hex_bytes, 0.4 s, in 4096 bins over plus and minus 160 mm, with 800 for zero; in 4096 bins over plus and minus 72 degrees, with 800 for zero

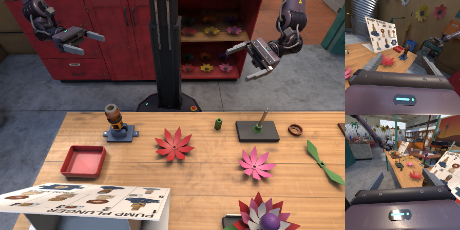R -311 398 670, 92 7 -38, -37 -13 -92, 110. L 209 425 564, -91 7 -41, -41 -26 87, 110. Base. Camera 678, -3 77 64, 100 4 0

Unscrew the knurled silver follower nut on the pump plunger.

80B7EE8118008008000007FA7FE7E78008008000009D9AD0930
